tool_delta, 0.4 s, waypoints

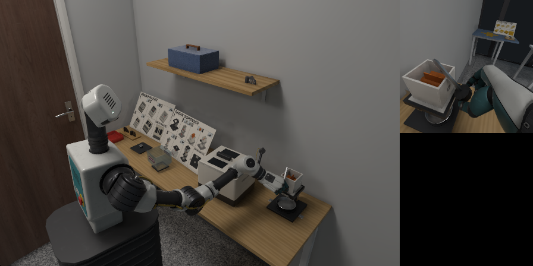R 383 863 1034, 47 84 28, 71 -17 -68, 17, tips 13 25 124, 15 68 125, 7 45 63, -10 43 56, -22 42 51. Base. Camera 1804, 0 48 88, 100 0 0

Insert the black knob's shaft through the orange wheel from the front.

R448505480502490486487t504529490i505473490m500500500r500500500l500500500 B500500500
